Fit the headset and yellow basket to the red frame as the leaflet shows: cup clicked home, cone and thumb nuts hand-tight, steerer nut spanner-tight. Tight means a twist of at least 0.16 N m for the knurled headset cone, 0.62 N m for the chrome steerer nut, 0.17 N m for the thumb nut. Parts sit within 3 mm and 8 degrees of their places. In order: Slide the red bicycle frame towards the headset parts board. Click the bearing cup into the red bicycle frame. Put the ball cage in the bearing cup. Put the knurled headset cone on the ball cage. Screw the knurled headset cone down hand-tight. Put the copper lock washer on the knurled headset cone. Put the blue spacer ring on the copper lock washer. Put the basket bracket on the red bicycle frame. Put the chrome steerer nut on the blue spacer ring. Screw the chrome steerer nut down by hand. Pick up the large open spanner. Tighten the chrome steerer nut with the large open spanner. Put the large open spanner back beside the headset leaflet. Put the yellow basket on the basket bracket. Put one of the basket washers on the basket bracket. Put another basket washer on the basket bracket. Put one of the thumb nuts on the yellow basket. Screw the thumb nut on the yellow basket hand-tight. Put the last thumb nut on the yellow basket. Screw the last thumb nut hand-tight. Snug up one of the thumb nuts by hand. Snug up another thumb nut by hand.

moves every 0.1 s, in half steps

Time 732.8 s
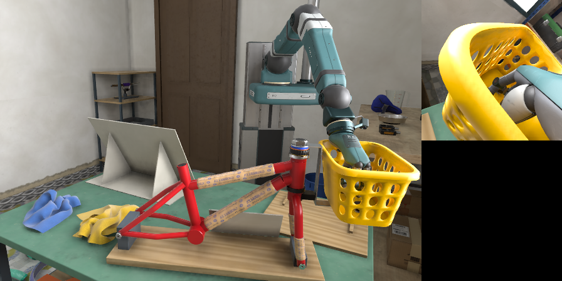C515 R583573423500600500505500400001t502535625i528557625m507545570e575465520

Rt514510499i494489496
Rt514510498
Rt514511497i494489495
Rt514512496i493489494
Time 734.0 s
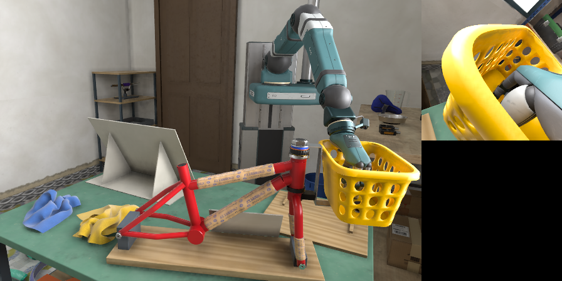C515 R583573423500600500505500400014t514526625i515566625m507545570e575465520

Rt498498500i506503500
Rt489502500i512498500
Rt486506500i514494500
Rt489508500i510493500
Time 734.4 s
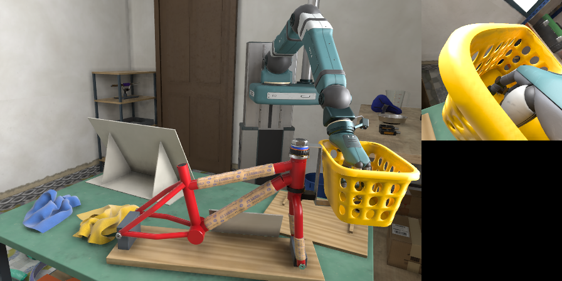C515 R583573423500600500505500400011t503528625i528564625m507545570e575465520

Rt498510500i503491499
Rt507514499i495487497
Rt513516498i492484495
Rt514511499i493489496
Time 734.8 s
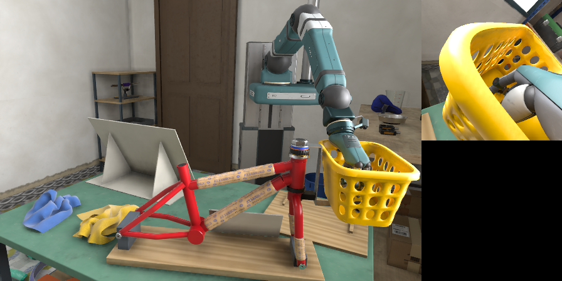C515 R583573423500600500505500400001t502535625i528557625m507545570e575465520

hold
Rt514511497
Rt514512497i494489495
Rt514513495
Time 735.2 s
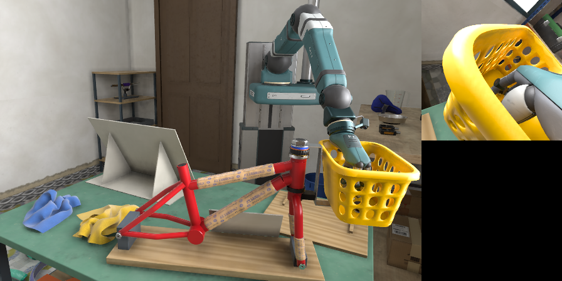C515 R583573423500600500505500400004t505532625i525558625m507545570e575465520

Rt514514495i494489494
Rt515515495i495488494
Rt514516495i495487495
hold
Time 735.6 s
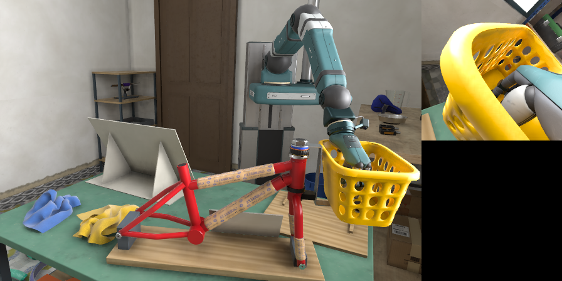C515 R583573423500600500505500400007t508531624i518561625m507545570e575465520

Rt508498500i496504500
Rt508495500i498506500
Rt508494500i499507500
Rt500497500i503504500
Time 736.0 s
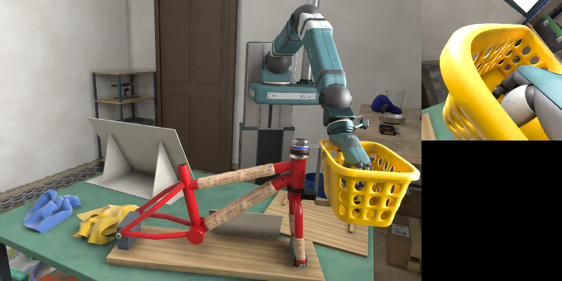C515 R583573423500600500505500400016t515525624i516567625m507545570e575465520

Rt491500500i509500500
Rt485505500i513496500
Rt486508500i513493500
Rt494509500i506492500
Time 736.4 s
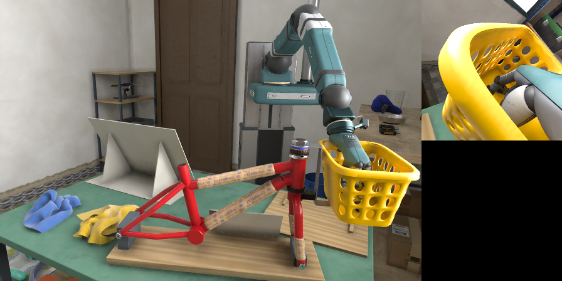C515 R583573423500600500505500400009t500529625i530563625m507545570e575465520

Rt504513500i498488498
Rt512516498i492484495
Rt515511499
hold
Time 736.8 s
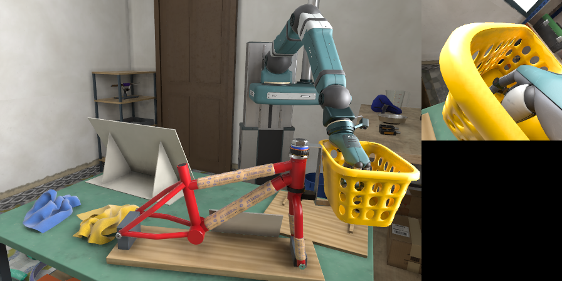C515 R583573423500600500505500400000t502535625i528557625m507545570e575465520

Ri494490496
Rt515510498
Rt514511497i493489495
Rt514513496i494489495
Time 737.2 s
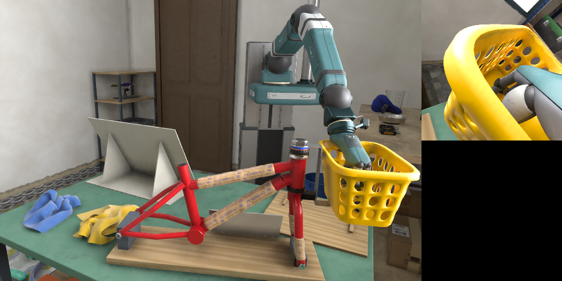C515 R584573423500600500505500400004t506532625i524558625m507545570e575465520

Rt513514496
Rt513515496i496489495
hold
Rt505498500i498503500
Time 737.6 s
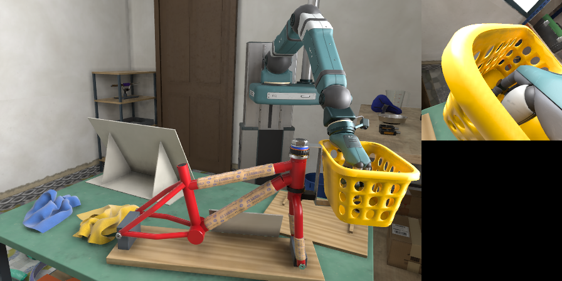C515 R583573423500600500505500400006t507531625i521561625m507545570e575465520

Rt504496500i499505500
Rt503494500i500507500
Rt500496500i502505500
Rt495499500i505501500
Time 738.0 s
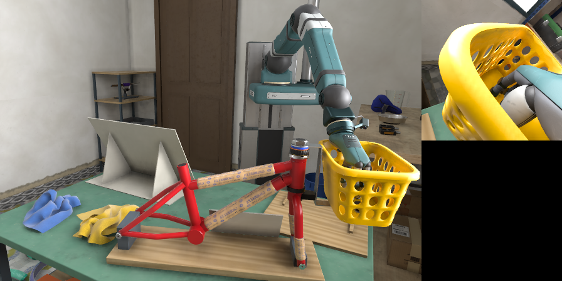C515 R583573423500600500505500400015t510525625i521567625m507545570e575465520

Rt491503500i508497500
Rt490506500i510494500
Rt494507500i506494500
Rt502510500i500491499
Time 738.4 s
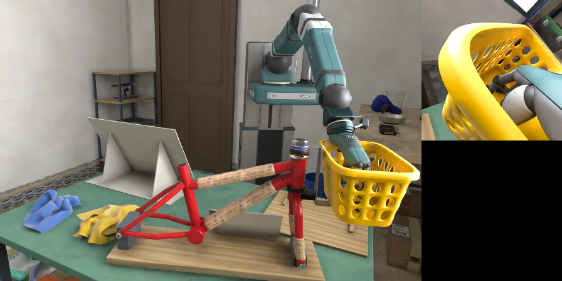C515 R583573423500600500505500400007t500531625i531561625m507545570e575465520

Rt509515498i493486496
Rt513516497i492484494
Rt514510498i494489496
hold
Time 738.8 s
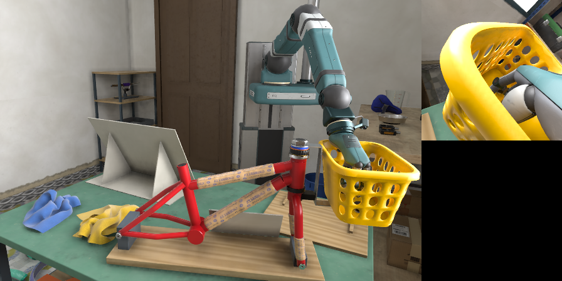C515 R583573423500600500505500400001t503534625i528557624m507545570e575465520

Ri494490496
hold
Rt512512498
hold
Ri495490496
Rt512512497
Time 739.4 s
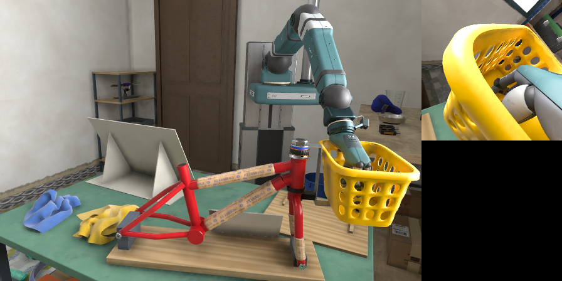C515 R583573423500600500505500400003t505533625i526558625m507545570e575465520

hold
Rt499499499i501503500
Rt497497500i503506500
Ri504506500
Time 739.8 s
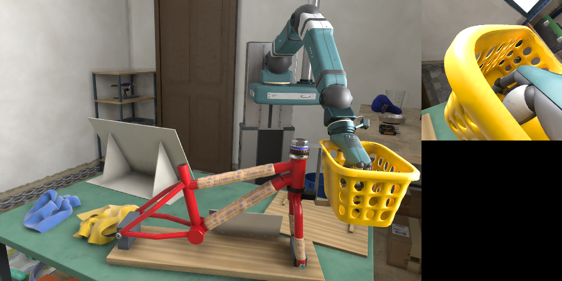C515 R583573423500600500505500400007t505530625i525561625m507545570e575465520

Rt497499500i504503500
Rt497501500i504500500
Rt496503500i504498500
Ri503497500
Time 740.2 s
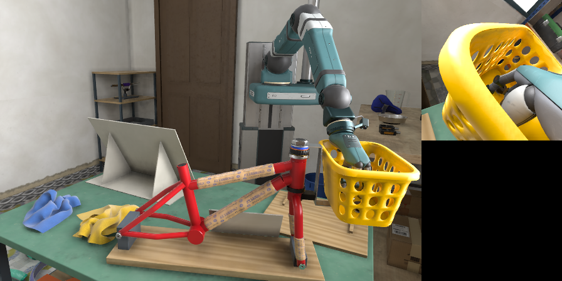C515 R583573423500600500505500400009t501530625i531563625m507545570e575465520

Rt501506500i499494500
Rt508511499i494488497
Rt513515498i491484495
Rt515510499i493488496
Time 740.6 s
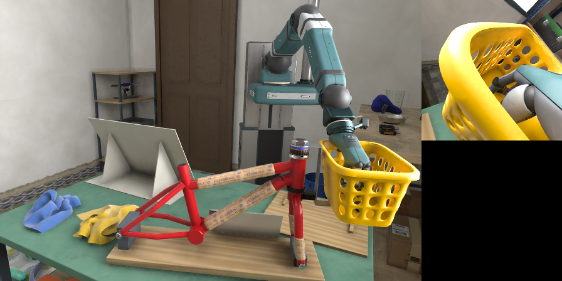C515 R583573423500600500505500400000t502536625i529556624m507545570e575465520

Rt514509499i494490496
hold
Ri495490496
hold
hold
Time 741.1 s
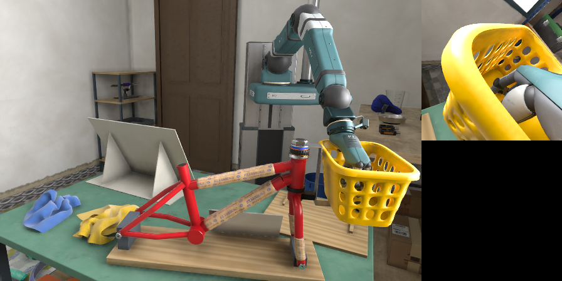C515 R583573423500600500505500400002t502534625i526557625m507545570e575465520

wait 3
Rt510514497i495488495
Rt505508499i498494498
Rt499500500i503502500
Rt498496500i505505500
Rt501494500i501507500
Rt507492500i495508500
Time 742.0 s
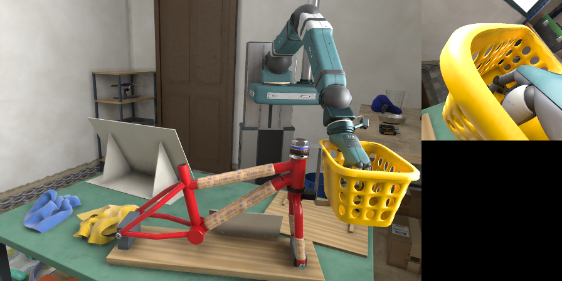C515 R583573423500600500505500400008t501530624i529562625m507545570e575465520

Rt512493500i488507500
Rt514495500i487505500
Rt499501500i501500500
Rt503500500i497501501m499499503
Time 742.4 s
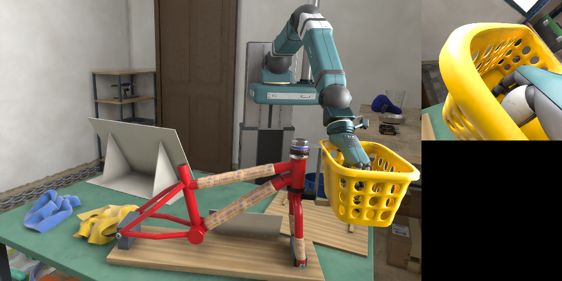C515 R583573423500600500505500400015t511526625i521568625m507545570e575465520

Rt503499500i497501501m499499504
Rt506507500
Rt503507500i497496500
Ri499494500
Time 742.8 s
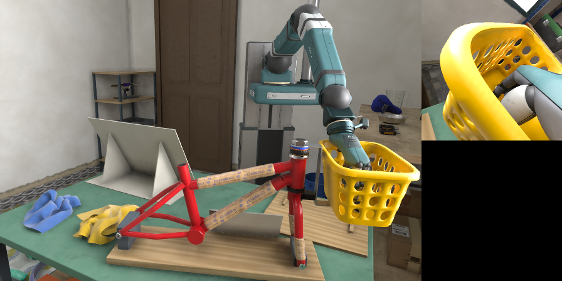C515 R583573423500600500505500400012t515529625i515568626m506543574e575465520

Rt500500499i500493499
Rt500502499i500497499
Rt501509498i501493498m500500499
Rt501517496i501489497m500500497
Rt502521494i502484495
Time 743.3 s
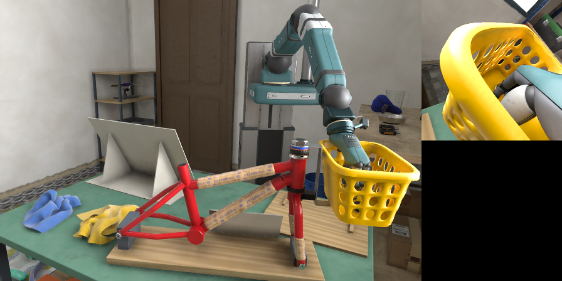C515 R583573423500600500505500400010t515529625i515565626m506544573e575465520

Rm500500497
Rt502518494m500500497
Rm500500497
Rm500500497
hold
Rm500500497
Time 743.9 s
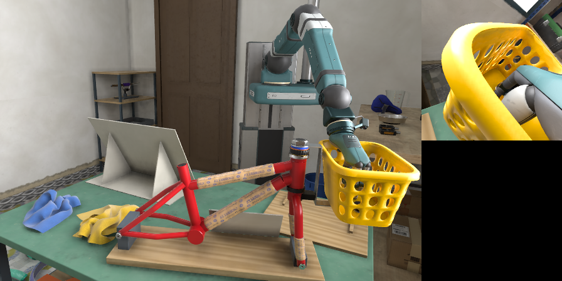C515 R583573423500600500505500400009t515530624i515564625m506544567e575465520

hold
hold
Rm500500497
hold
hold
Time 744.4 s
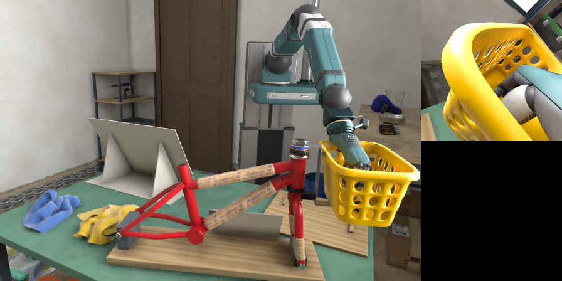C515 R583573423500600500505500400009t515530624i515564625m506544563e575465520

Rm500501499
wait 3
Rt501511497i502489497m500500501
Rt500498500i500502500m500500502
Rt499495500i501505500m500499503
Rt494497500i505504500
Rt489501500i511500500m500500503
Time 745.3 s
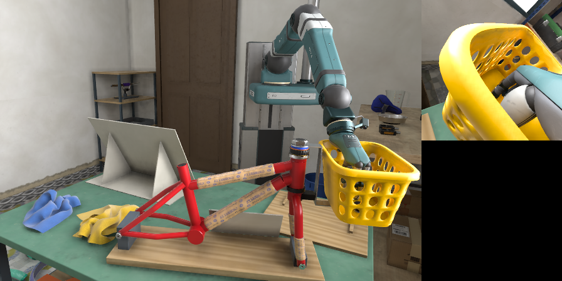C515 R583573423500600500505500400015t512526625i518568625m506544566e575465520

Rt486506500i514495500
Rt489508500i511493500m500500502
Rt497510500i503491499
Rt507514499i496487497m500500501
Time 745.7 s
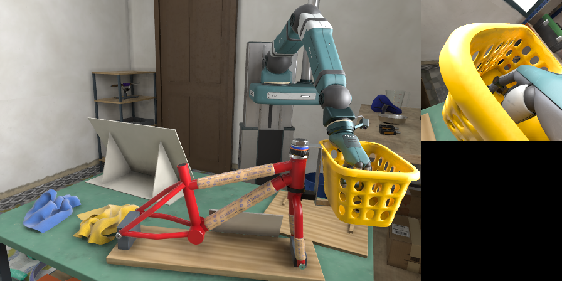C515 R583573423500600500505500400003t500534625i530560625m506544568e575465520

Rt512516498i492484495m500500501
Rt515511499i494488497
Rt514509498i494489496m500500501
Rt514510498
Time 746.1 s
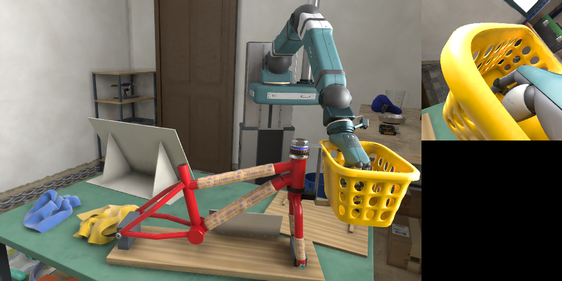C515 R583573423500600500505500400001t502535625i527558626m506544569e575465520

Rt515511497i494489495
Rt516513496i494489494
Ri493489495
Rt516515495
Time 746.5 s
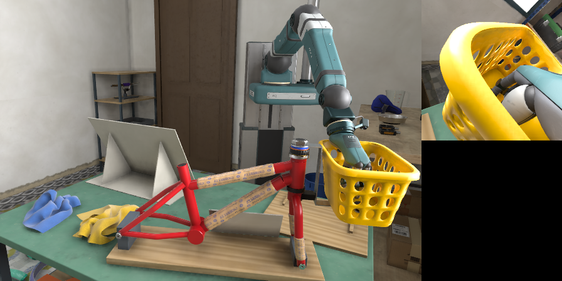C515 R583573423500600500505500400004t504533624i521561625m506544569e575465520

Rt516515495i496487495
Rt516516495
Rt511498501i496504500m500500501
Rt509496500i497507500
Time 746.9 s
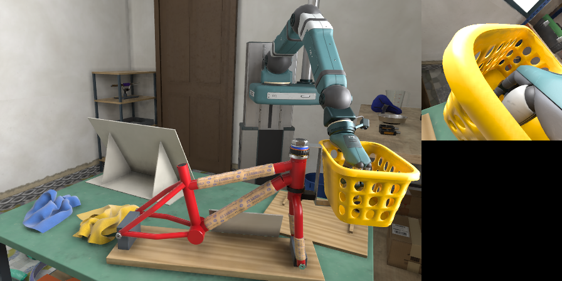C515 R583573423500600500505500400009t509530624i517563625m506544570e575465520

Rt508495500i498507500
Rt501497500i503504500
Rt492500500i508500500
Rt486504500i513496500
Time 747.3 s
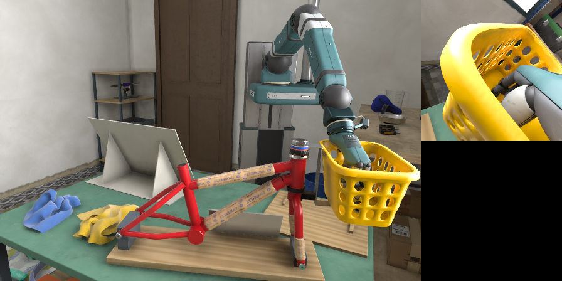C515 R583573423500600500505500400015t509526624i521568625m506544570e575465520

Rt486507500i513493500
Rt493509500i507492500
Rt503512499i498489498
Rt511516498i492485496
